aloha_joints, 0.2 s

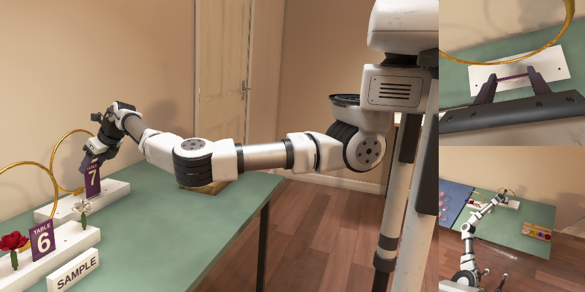R joints -33 83 78 71 120 67 -34, 1000 -24 963, 60 -5 -80, -9 -100 -1, 59. Torso joints 650. Base. Camera 254 848 1342, 33 -90 -27, -94 -35 2
[-0.584, 1.450, 1.368, 1.240, 2.098, 1.177, -0.586, 0.53, 0.650, 0.000, 0.000, 0.000]

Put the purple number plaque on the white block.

[-0.583, 1.448, 1.370, 1.236, 2.101, 1.173, -0.586, 0.44, 0.650, 0.000, 0.000, 0.000]
